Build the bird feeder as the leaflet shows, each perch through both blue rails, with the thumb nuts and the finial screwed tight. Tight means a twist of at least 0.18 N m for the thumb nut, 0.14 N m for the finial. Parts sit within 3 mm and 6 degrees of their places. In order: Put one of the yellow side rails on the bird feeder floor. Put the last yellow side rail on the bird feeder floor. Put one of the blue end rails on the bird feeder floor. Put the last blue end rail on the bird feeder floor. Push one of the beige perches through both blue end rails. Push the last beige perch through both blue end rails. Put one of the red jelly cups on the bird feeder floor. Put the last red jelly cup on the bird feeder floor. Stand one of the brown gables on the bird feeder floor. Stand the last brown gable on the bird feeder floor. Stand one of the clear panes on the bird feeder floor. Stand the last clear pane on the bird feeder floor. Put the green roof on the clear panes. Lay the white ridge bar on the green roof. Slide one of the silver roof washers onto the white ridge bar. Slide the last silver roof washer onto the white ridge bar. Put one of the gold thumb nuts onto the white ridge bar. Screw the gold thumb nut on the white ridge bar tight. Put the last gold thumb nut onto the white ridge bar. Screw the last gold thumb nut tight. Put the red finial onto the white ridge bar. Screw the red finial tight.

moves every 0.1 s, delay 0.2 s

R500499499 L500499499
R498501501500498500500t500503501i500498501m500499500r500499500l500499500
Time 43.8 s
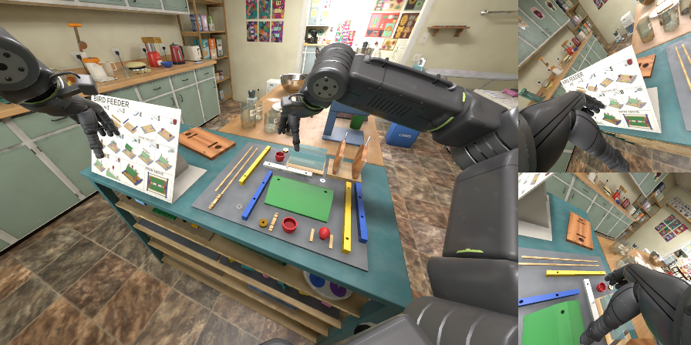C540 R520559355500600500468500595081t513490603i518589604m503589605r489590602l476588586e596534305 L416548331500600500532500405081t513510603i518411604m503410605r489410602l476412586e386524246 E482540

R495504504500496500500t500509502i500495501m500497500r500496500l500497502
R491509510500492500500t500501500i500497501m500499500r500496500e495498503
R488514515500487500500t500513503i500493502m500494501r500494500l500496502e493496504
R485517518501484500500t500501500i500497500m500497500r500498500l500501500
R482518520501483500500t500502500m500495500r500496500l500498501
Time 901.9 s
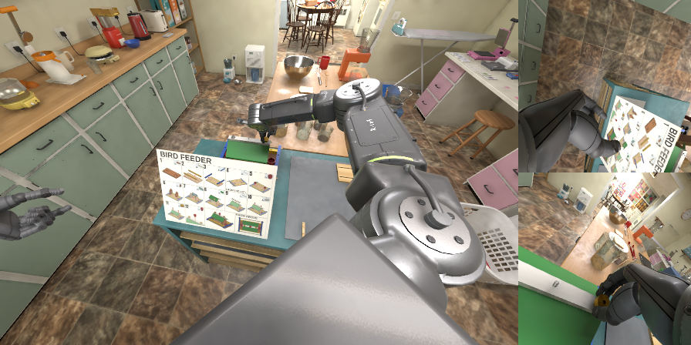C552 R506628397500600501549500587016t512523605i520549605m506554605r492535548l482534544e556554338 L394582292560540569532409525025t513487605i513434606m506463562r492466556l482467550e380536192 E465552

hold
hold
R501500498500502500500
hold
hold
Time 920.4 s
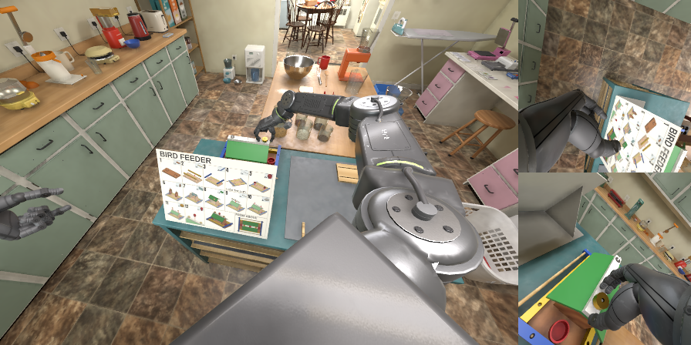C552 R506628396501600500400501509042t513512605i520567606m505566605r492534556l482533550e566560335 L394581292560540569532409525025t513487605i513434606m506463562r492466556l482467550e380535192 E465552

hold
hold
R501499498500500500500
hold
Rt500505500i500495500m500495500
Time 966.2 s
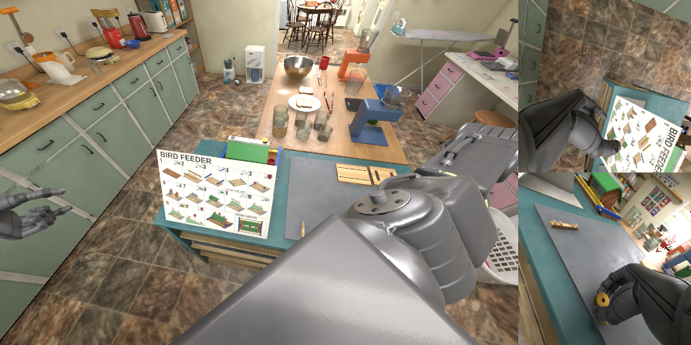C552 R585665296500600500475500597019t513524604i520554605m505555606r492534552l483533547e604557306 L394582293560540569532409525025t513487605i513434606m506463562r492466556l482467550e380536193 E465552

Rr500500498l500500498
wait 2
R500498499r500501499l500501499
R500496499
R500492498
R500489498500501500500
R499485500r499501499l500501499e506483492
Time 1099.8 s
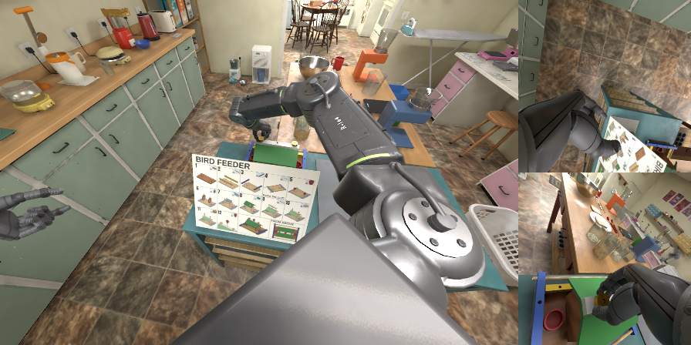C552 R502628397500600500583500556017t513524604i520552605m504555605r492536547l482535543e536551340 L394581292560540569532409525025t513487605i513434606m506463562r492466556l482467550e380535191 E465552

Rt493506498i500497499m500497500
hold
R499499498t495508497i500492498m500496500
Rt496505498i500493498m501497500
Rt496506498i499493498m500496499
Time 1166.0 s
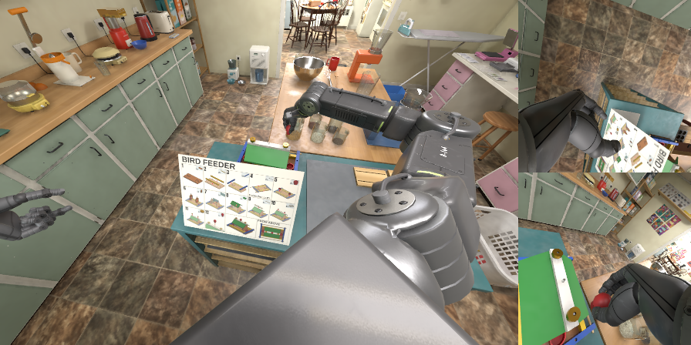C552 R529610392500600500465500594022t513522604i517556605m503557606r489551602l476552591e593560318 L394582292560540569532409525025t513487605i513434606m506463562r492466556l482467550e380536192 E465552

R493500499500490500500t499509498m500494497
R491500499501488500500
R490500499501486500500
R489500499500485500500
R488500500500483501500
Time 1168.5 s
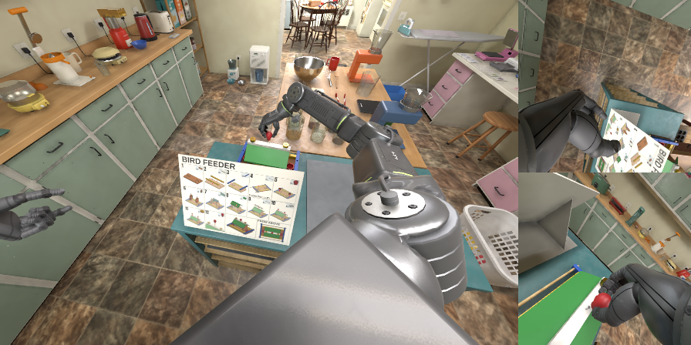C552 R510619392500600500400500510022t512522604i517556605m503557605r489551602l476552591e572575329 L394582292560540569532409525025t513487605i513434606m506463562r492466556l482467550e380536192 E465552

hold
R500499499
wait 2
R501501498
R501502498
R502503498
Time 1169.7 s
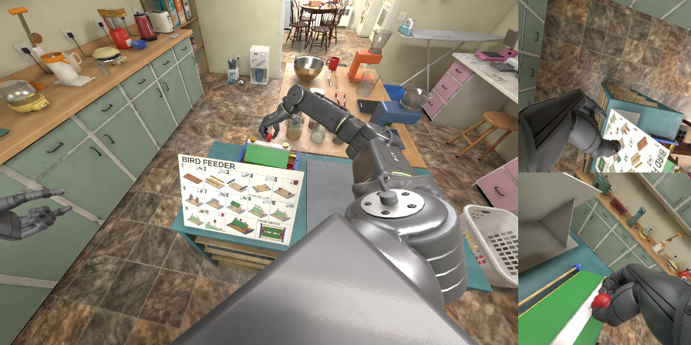C552 R510621392500600500400500509022t512522604i517556605m503557605r489551602l476552591e572575329 L394582292560540569532409525025t513487605i513434606m506463562r492466556l482467550e380536192 E465552

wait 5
R501500498
R501501498
R501501498
R501501498
R501501498
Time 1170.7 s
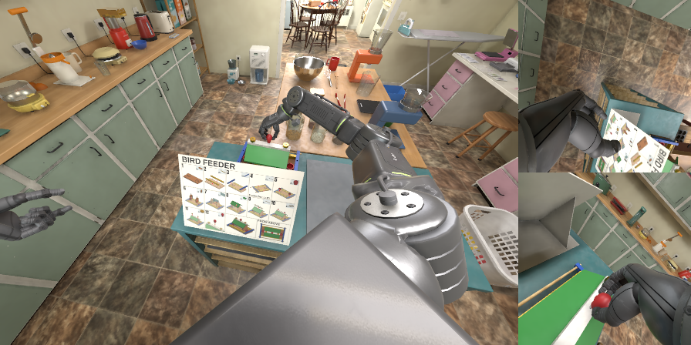C552 R510622391500600500400500509022t512522604i517556605m503557605r489551602l476552591e572576328 L394582292560540569532409525025t513487605i513434606m506463562r492466556l482467550e380536192 E465552

R500501498
R500501499
R501502499
R501501499
hold
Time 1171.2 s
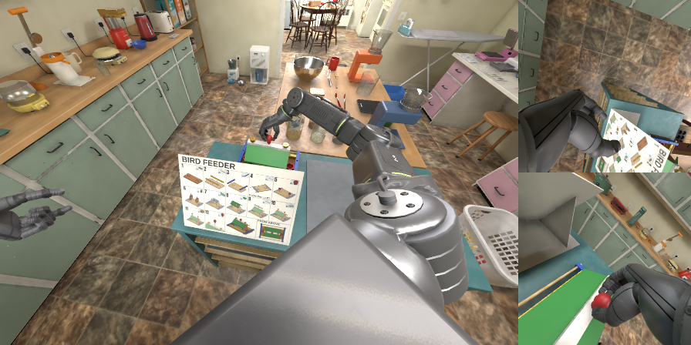C552 R510623391500600500400500509022t512522604i517556605m503557605r489551602l476552591e572576328 L394582292560540569532409525025t513487605i513434606m506463562r492466556l482467550e380536192 E465552

hold
hold
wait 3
R500500498
R501501498
Rt502509498i500495499m500496499
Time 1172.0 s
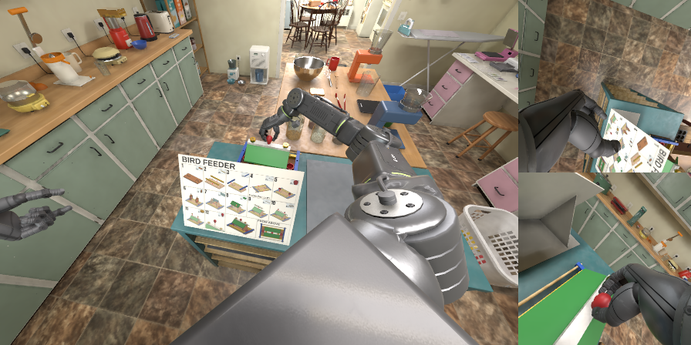C552 R511624391500600500400500509022t512522604i517556605m503557605r489551602l476552591e572576328 L394582292560540569532409525025t513487605i513434606m506463562r492466556l482467550e380536192 E465552

hold
hold
hold
hold
hold
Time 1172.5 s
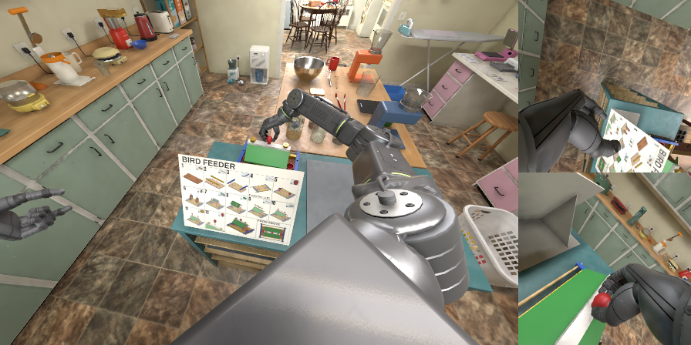C552 R511624391500600500400500509022t513522604i518556605m503557605r489551602l476552591e572577328 L394582292560540569532409525025t513487605i513434606m506463562r492466556l482467550e380536192 E465552

hold
R501501498
hold
R501501498
Rt500510498i499494498m501495499
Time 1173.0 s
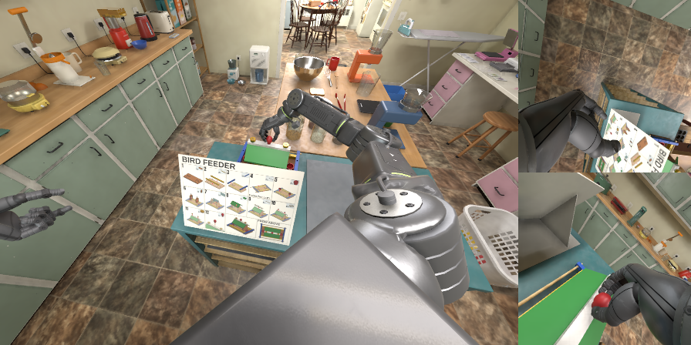C552 R511624391500600500400500509022t513522604i518556605m503557605r489551602l476552591e572577328 L394582292560540569532409525025t513487605i513434606m506463562r492466556l482467550e380536192 E465552

Rt500512497i499493498
Rt500513497i499492498m501493498
hold
R501500499
hold
R500500500
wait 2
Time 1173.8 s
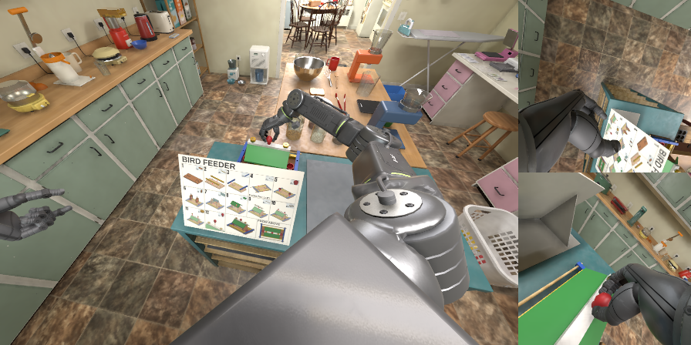C552 R511624391500600500400500509021t513523604i517556605m504558606r489551602l476552591e572577328 L394582292560540569532409525025t513487605i513434606m506463562r492466556l482467550e380536192 E465552

hold
hold
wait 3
R501500499500506500500t500512497
R501501499500514500500
R501501499500523500500t500511497i500493498m500494498
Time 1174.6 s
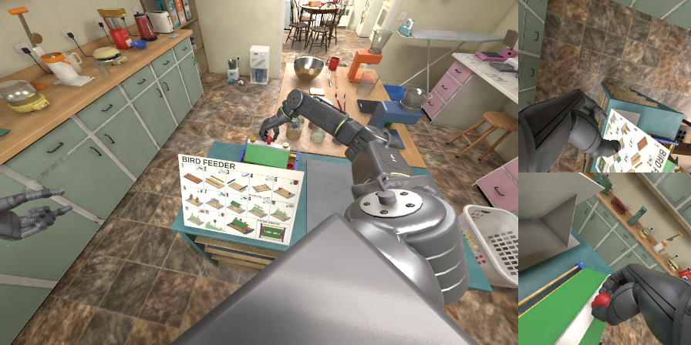C552 R510625391500600500400500509021t513523604i517556605m504557606r489551602l476552591e572577328 L394582292560540569532409525025t513487605i513434606m506463562r492466556l482467550e380536192 E465552

R501501499500530500500t500510497e519492493
R501501500500535500500i500494498
R501501500500537501500
R500500500500537501500
R500500500501537501500
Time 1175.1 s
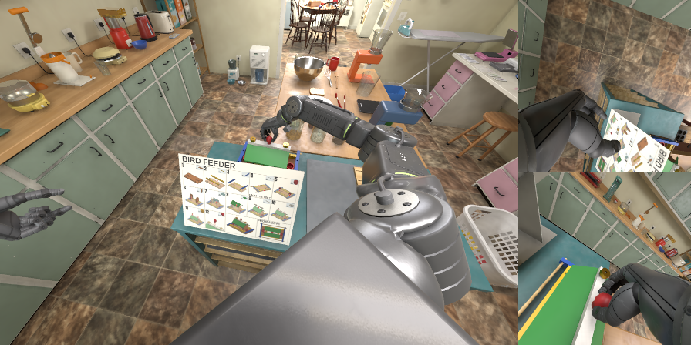C552 R510624392501600500412501548021t512523604i517556605m504558606r489551602l476552591e579574326 L394582292560540569532409525025t513487605i513434606m506463562r492466556l482467550e380536192 E465552

R500500501501537500500
R501500501501536500500
R501499501500531500500
R502499501500524500500
R502499501500514500500
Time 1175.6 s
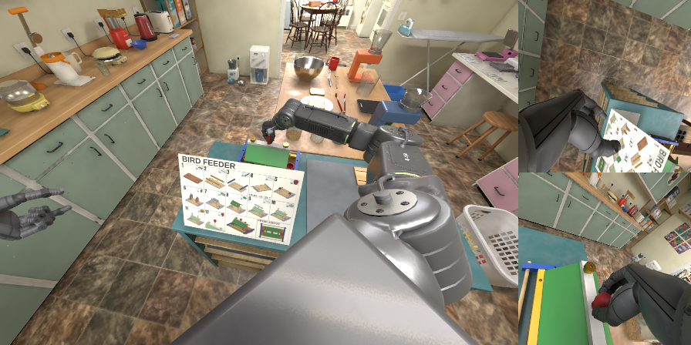C552 R510624392500600500451500587021t513523604i518556605m504558605r489551602l476552591e581573325 L394582292560540569532409525025t513487605i513434606m506463562r492466556l482467550e380536192 E465552

R502500500t500506499i500496499m500495498
R501500499501502500500t500507498
Rt500509498i500495499m500494498
Rt500511498i499494499
hold
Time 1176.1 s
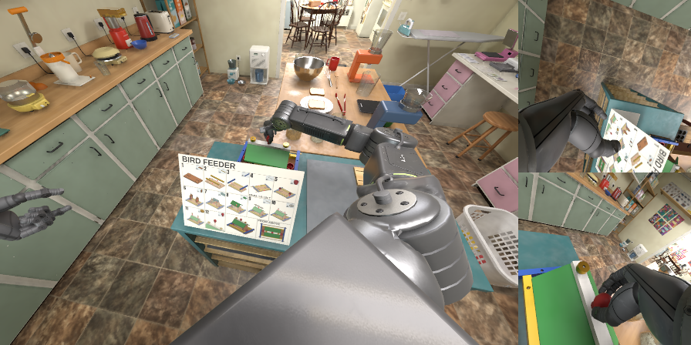C552 R510624392500600500466500594022t513522604i518555605m504557605r489551602l476552591e579575325 L394581292560540569532409525025t513487605i513434606m506463562r492466556l482467550e380536192 E465552

R502500499500501500500
R502500499500506500500
R502501499499513500500
R501501500499522500500
R501501500500530500500
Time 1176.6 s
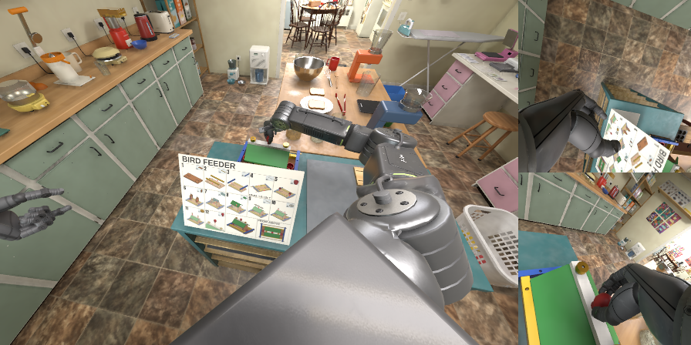C552 R510624392500600501471500596021t513522605i517555605m504557605r489551602l476552591e579575325 L394582292560540569532409525025t513487605i513434606m506463562r492466556l482467550e380536192 E465552

R501501500500535500500e477508508
R500501500500536500500e476495514
R499501500500533500500e477471521
R500501499500531499500e476452526
R502501499500531499500e471442526
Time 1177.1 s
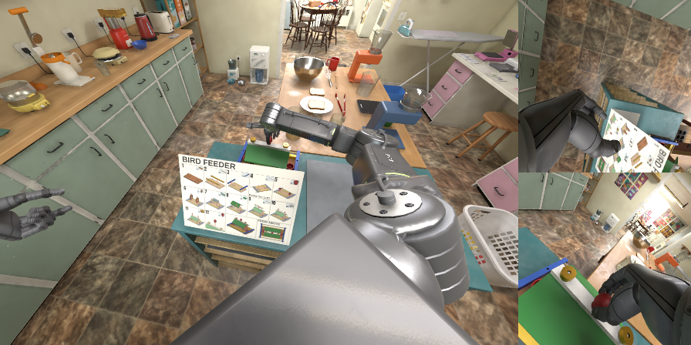C552 R509625393499600500517500599021t512523605i517555605m504557605r489551602l476552591e572578328 L394582292560540569532409525025t513487605i513434606m506463562r492466556l482467550e380536192 E465552

R503501499499533499500e463442523
R504500500500533499500e460450517
R504499500500528499500e463462512
R504498500500520500500e472476507
R503498499500511500500t501508498i500495498
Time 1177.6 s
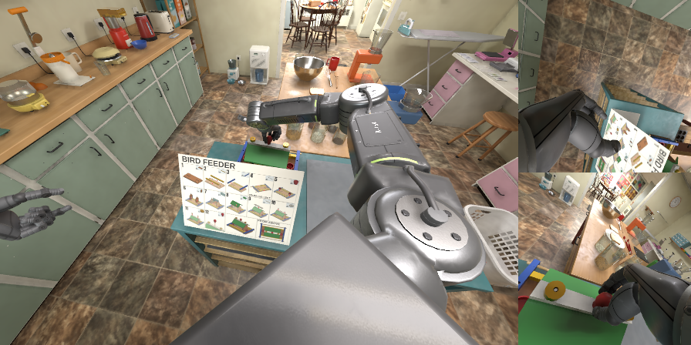C552 R510625393500600500561500579021t512523605i517555605m504558605r489551602l476552591e559556338 L394582292560540569532409525025t513487605i513434606m506463562r492466556l482467550e380536192 E465552

Rt501509497
Rt501510497
hold
hold
Rt500506499i500497499m500497499
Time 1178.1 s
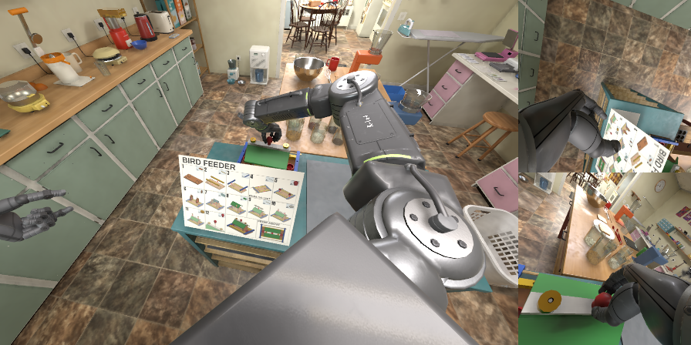C552 R510626393500600500571500570021t513522604i518555605m504557605r489551602l476552591e553550339 L394583292560540569532409525025t513487605i513434606m506463562r492466556l482467550e380536191 E465552

Rt500501500i500499500m500499500
R501499499t500499500i500501500m500501500r500501500l500501500
Rt500498500i500502500m500502500r500502500l500502500
Rt500498500i500502500m500502500r500503500l500503500
Rt500498500i500503500m500503500r500504500l500504500
Rt500492500i500508501m500508500r500512500l500511500
Rt499490500i500511501m500510500r500512501l500514500
Ri500509500r500511500
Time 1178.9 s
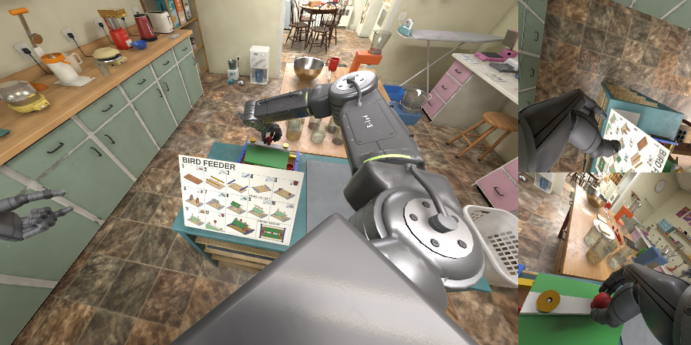C552 R510626393500600500571500570028t513519605i518558605m503560605r489555602l476556591e553550339 L394583292560540569532409525025t513487605i513434606m506463562r492466556l482467550e380536192 E465552

Rr500508500l501506500
Ri500502500l501503500
Rl500503500
Rl500502500
hold
R501499499500496500500
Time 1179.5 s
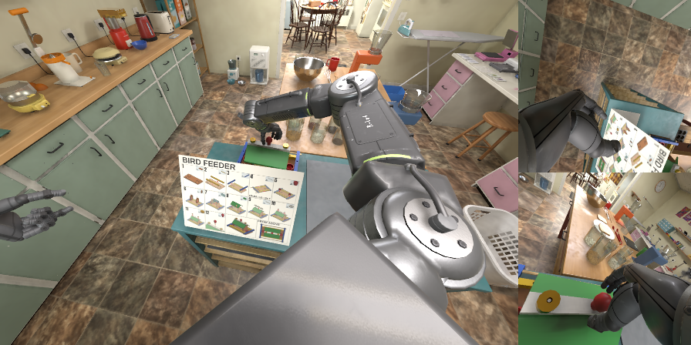C552 R510626393500600500571500571048t512509605i518569606m503570605r489570602l477572592e553550339 L394583292560540569532409525025t513487605i513434606m506463562r492466556l482467550e380536192 E465552

R501499498500487500500e507494499 Le500501502
R501499498500473500500
R500499498500459500500
R500499497500450500500
R501499497500445500500
R501499497499443501500e541507485
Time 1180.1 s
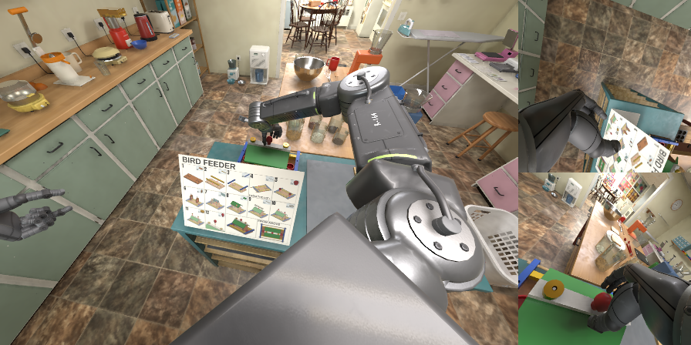C552 R510625393500600500549500587048t512509605i518569606m503570605r489570602l477572592e559548338 L394582292560540569532409525025t513487605i513434606m506463562r492466556l482467550e380536192 E465552

R502499498500442501500
R502499498500444501500
R502499498500447501500
R502498499500450501500
R502497500501453501500
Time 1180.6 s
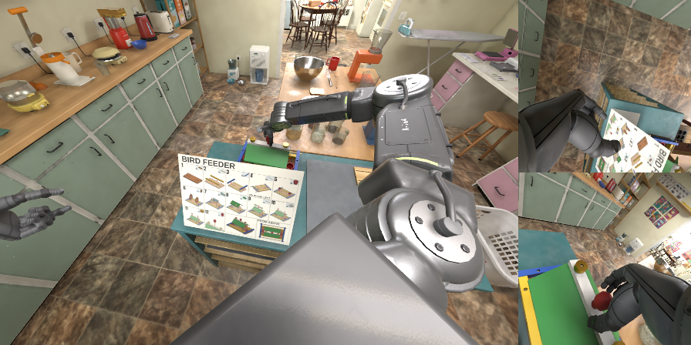C552 R510625392501600499466501594048t512509605i518569606m503570605r489570602l477572592e575549332 L394581292560540569532409525025t513487605i513434606m506463562r492466556l482467550e380536192 E465552

R502497501501454502500e500517500 Le500499502
R501498500501452502500
R501499499500448502500
R500498499500450502500
R500498499500458502500
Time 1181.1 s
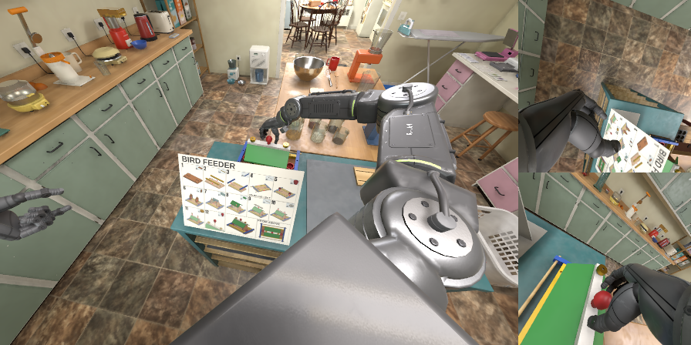C552 R511625392502600500411502546048t512509605i518569606m503570605r489570602l477572592e577553331 L394581292560540569532409525025t513487605i513434606m506463562r492466556l482467550e380535192 E465552

R500498498500471501500
R501499498500485501500
R501499498500494500500
hold
hold
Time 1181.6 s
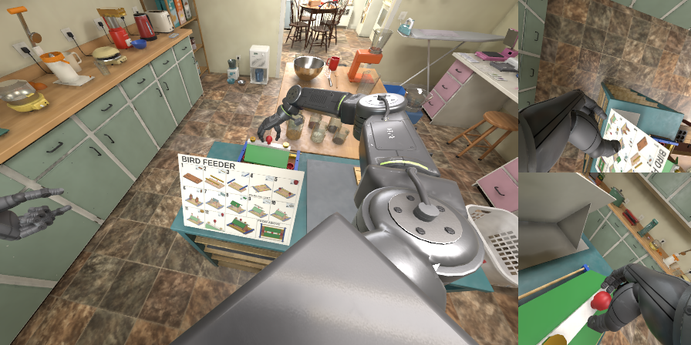C552 R511624392500600500400500491048t512509605i518569606m503570605r489570602l477572592e569559334 L394581292560540569532409525025t513487605i513434606m506463562r492466556l482467550e380535192 E465552

R500499499
hold
hold
hold
hold
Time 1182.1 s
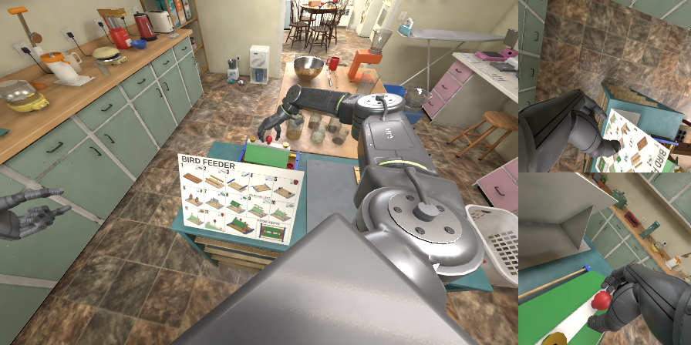C552 R511624392500600500401500490048t512509605i518569606m503570605r489570602l477572592e568559334 L394581292560540569532409525025t513487605i513434606m506463562r492466556l482467550e380535192 E465552

R499499498
hold
R498499499
hold
Rt500505500i500496500m500495500r500495500l500495500
hold
Rt500505500i500495500m500495500r500495500l500495500
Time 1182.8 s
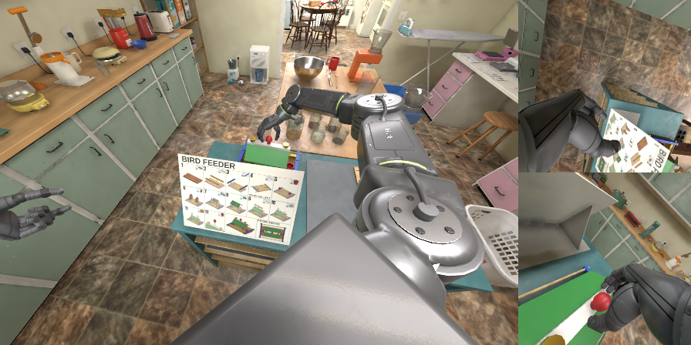C552 R510624392500600500401500490048t512509605i518569606m503570605r489570602l477572592e568559335 L394581292560540569532409525025t513487605i513434606m506463562r492466556l482467550e380535192 E465552

Rt500504500i500495500m500495500r500495500l500495500
Rt500504500i500494500m500495500r500495500l500495500
Rt500504500i500494500m500495500r500495500l500495500
Rt500504500i500494500m500494500r500495500l500495500
Rt500505500i500494500m500494500r500495500l500495500
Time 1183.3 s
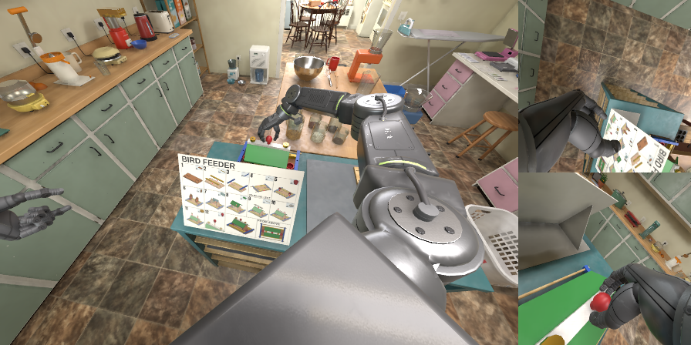C552 R510624392500600500401500490034t512515605i518562606m504562606r489563602l477564592e568559335 L394581292560540569532409525025t513487605i513434606m506463562r492466556l482467550e380535192 E465552

Rt500505500i500493500m500494500r500495500l500495500
Rt500505500i500498500m500499500r500495500l500495500
Rt500503499i500497499m500498499r500493500l500493500
Rt501509498i499495498m500497499
Rt501513496i499492497m500495498
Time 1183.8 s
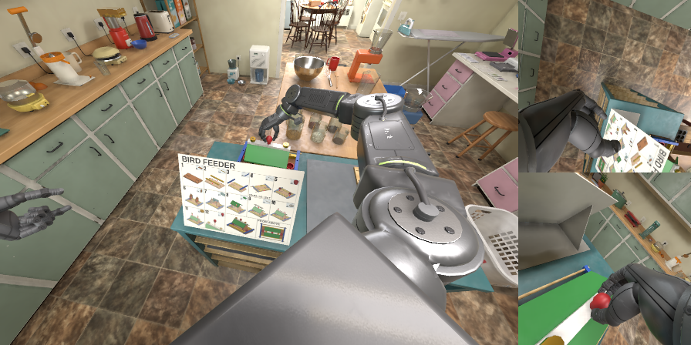C552 R510624392500600500401500490023t513520605i518555606m503556606r489555602l477556592e568559335 L394581292560540569532409525025t513487605i513434606m506463562r492466556l482467550e380535192 E465552

Rt501514496i499491497
R500499499500504500500m500494498r500498500l500499500
R500499499500510500500i500491498
R500499499500520500500
R500500499500529500500
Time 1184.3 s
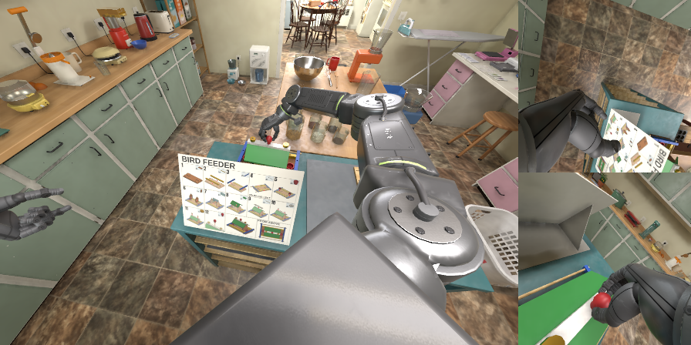C552 R510624392500600500400500491021t513521604i518555605m503556606r489549602l477551592e568559334 L394581292560540569532409525025t513487605i513434606m506463562r492466556l482467550e380535192 E465552

R500500499500536500500e520487492
R501500499500539500500
R501500499500540500500
R501500499500540501500
R501499498500540501500
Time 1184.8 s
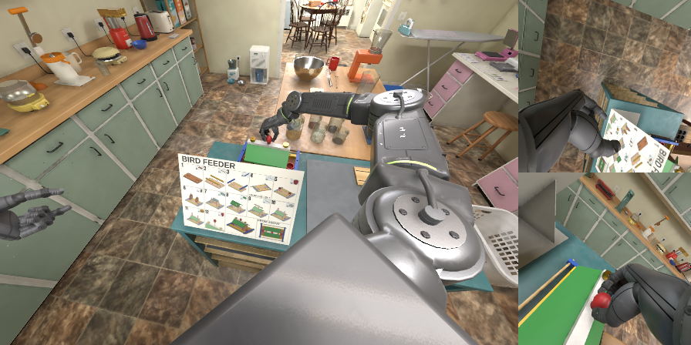C552 R510624392501600500406501534021t512521604i519555606m503556606r489548602l477550592e576555332 L394581292560540569532409525025t513487605i513434606m506463562r492466556l482467550e380535192 E465552

R501499498500540501500
R501499499500540500500
R501500499501540500500
R501500499501541500500
R501500499501541500500
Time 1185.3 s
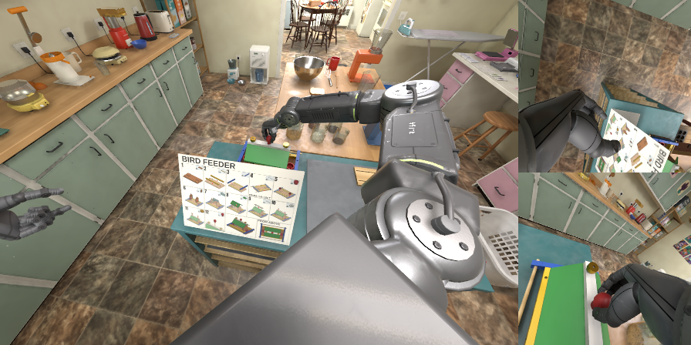C552 R510624392500600499442501581021t512522604i519555606m503556606r489548602l477550592e578550330 L394581292560540569532409525025t513487605i513434606m506463562r492466556l482467550e380535192 E465552

R501500499500541499500e478500511
R501499499500541499500
R501499499500541499500
R501499499500541499500
R501499499500540499500e466501512
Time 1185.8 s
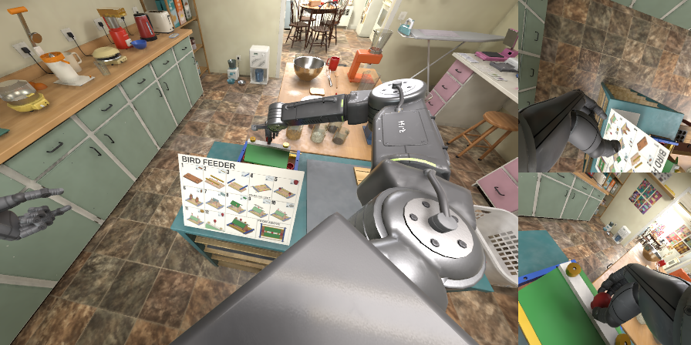C552 R510624392499600500500500600021t512522604i519555606m503556606r489548602l477550592e572551333 L394581292560540569532409525025t513487605i513434606m506463562r492466556l482467550e380535192 E465552

R500500498499540499500e461495512
R500500498499537499500e461491511
R500500498500530499500e465490508 Le500498502
R501500499500521499500t502512497i498490497
hold
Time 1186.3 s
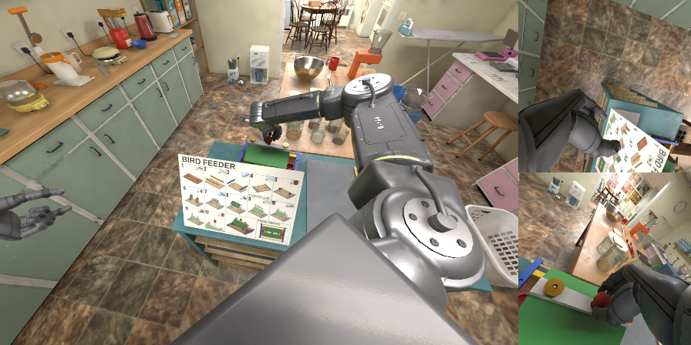C552 R510625392500600500557500582021t512522604i519555606m503556606r489548602l477550592e558551338 L394582292560540569532409525025t513487605i513434606m506463562r492466556l482467550e380535192 E465552

R501500498
hold
hold
Rt501506499i500495499m501497499
Rt499500500i500499500m500500501
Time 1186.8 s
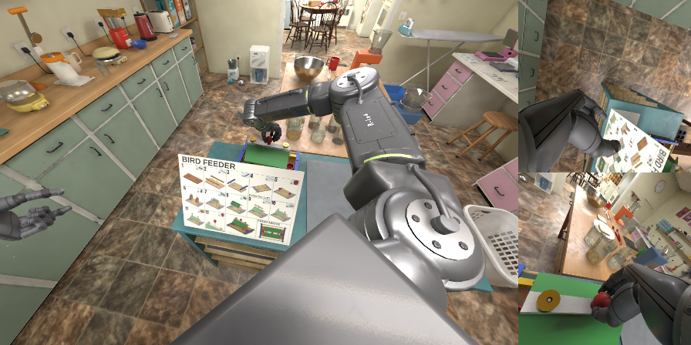C552 R510625392500600500571500571021t513522604i518555606m503556606r489548602l477550592e553549339 L394582292560540569532409525025t513487605i513434606m506463562r492466556l482467550e380535192 E465552

Rt500499500i500501500m500501500r500501500l500501500
Rt500498500i500502500m500502500r500502500l500502500
Rt500498500i500502500m500502500r500503500l500503500
Rt500497500i500502500m500503500r500504500l500504500
Rt500492500i499509499m500508499r500511500l500509500
Rt500489500i499514498m500511499r500516500l500517500
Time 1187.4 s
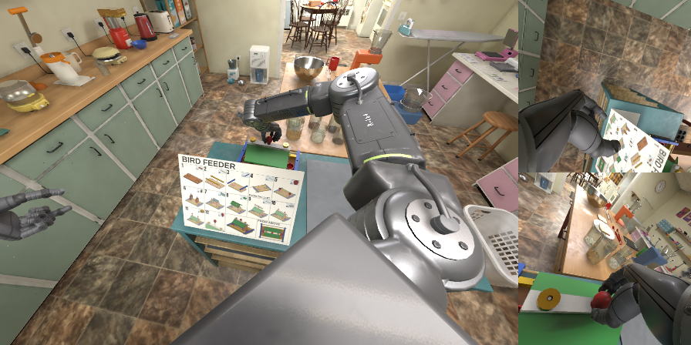C552 R510625392501600500571500571027t513519604i518559606m503559606r489550602l477552592e553549339 L394582292560540569532409525025t513487605i513434606m506463562r492466556l482467550e380535192 E465552

Rt500492500i500511499l499515500
Ri500505500r500511500l501510500
Ri500500501l501505500
Ri500498500l501502500
R501499499500495500500
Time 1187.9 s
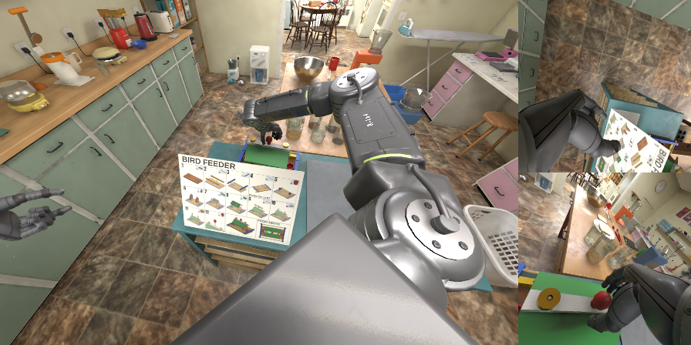C552 R510625392501600500571500571048t513509604i518571605m503570605r489568602l476570592e553549339 L394582292560540569532409525025t513487605i513434606m506463562r492466556l482467550e380535192 E465552

R501499499500486500500i500499500e509495498
R502499499500472501500 Le499503502
R501499499500458501500
R501499498500449501500
R501498498500444500500
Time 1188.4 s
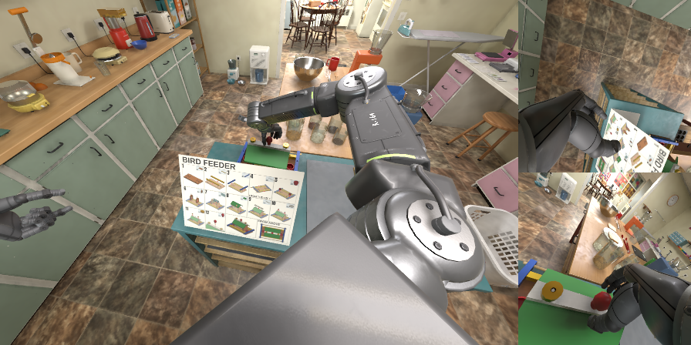C552 R510625392500600500554500584048t513509604i517570605m503570605r489570602l477572592e556548338 L394582292560540569532409525025t513487605i513434606m506463562r492466556l482467550e380535192 E465552

R502499498500443500500
R502499498500443501500e535507485
R501499498500445501500
R501499498500448501500
R501498499501452501500
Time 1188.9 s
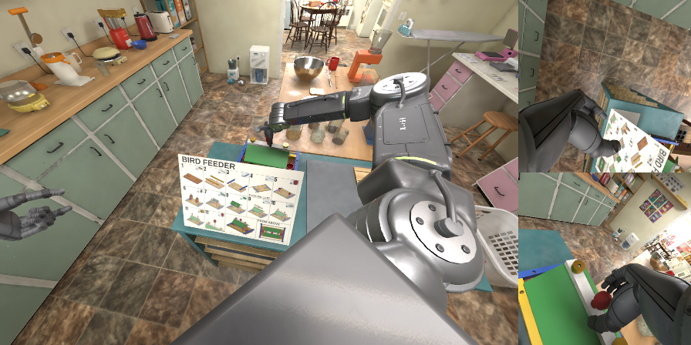C552 R510625392501600499473502596048t513509604i517569605m503570605r489570602l477572592e573548333 L394582292560540569532409525025t513487605i513434606m506463562r492466556l482467550e380536192 E465552

R501498500501455502500
R501498501501456502500e499517500 Le500499502
R500498501500454502500
R501498500500449501500
R500498499500450502500
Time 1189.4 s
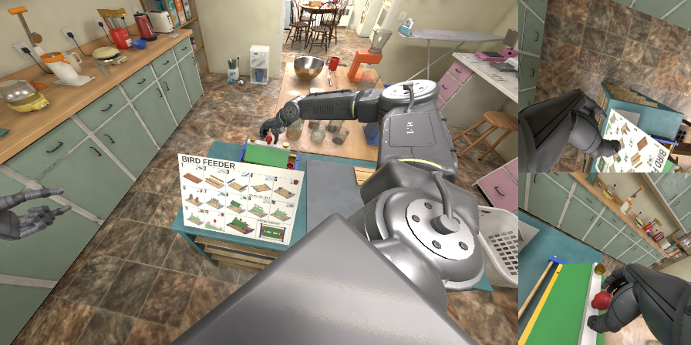C552 R510625392502600500416501554048t513509604i517569605m503570605r489570602l477572592e578551331 L394581292560540569532409525025t513487605i513434606m506463562r492466556l482467550e380536192 E465552

R499499498500456502500
R499499498500469502500
R500499498500483501500
hold
hold
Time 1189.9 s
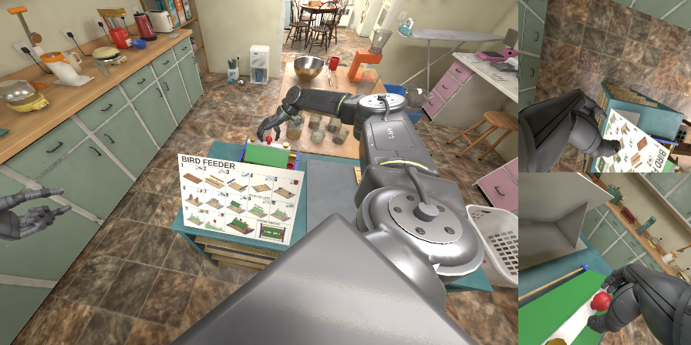C552 R510624392499600500400499493048t513509604i517569605m503570605r489570602l477572592e569559334 L394581292560540569532409525025t513487605i513434606m506463562r492466556l482467550e380536192 E465552

hold
Rt500503500i500498500m500498500r500498500l500498500
Rt500505500i500495500m500495500r500495500l500496500
Rt500505500l500496500
Rt500505500i500495500m500495500r500495500l500496500
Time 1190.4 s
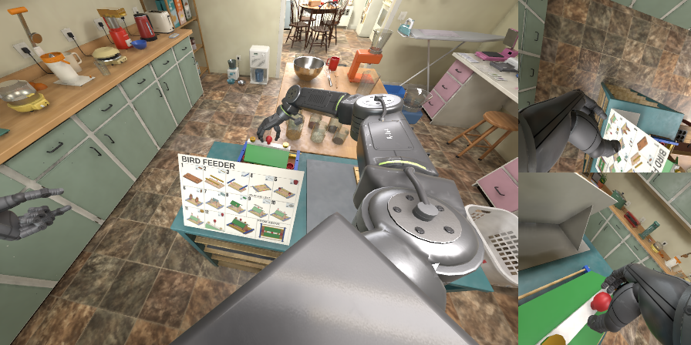C552 R510624392499600500401499490046t513510604i517569605m503569605r489569602l477570592e567559335 L394581292560540569532409525025t513487605i513434606m506463562r492466556l482467550e380536192 E465552

Rt500504500i500495500m500495500r500495500l500496500
Rt500504500i500495500m500495500r500495500l500496500
Rt500503500i500495500m500495500r500495500l500496500
Rt500504500i500494500m500495500r500495500l500496500
Ri500494500m500495500r500495500l500496500
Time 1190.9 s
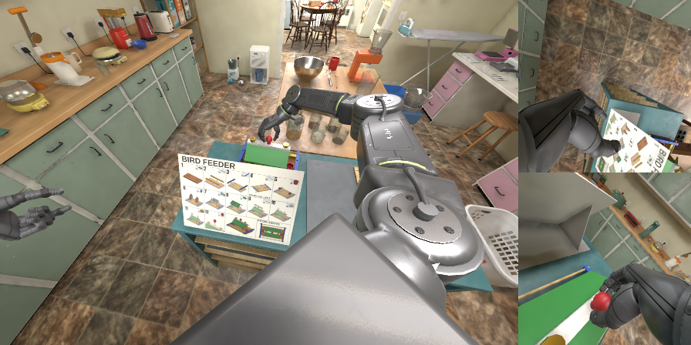C552 R510624392499600500401499490031t513517604i517561605m503561605r489561602l477564592e567559335 L394581292560540569532409525025t513487605i513434606m506463562r492466556l482467550e380536192 E465552

Rt500504500i500494500m500495500r500495500l500496500
Rt500504500i500499500m500495500r500495500l500495500
Rt500501500i500497499m500499500r500494500l500494500
Rt500506499i500495499m501499499l500493500
Rt501511497i500492498m501497498
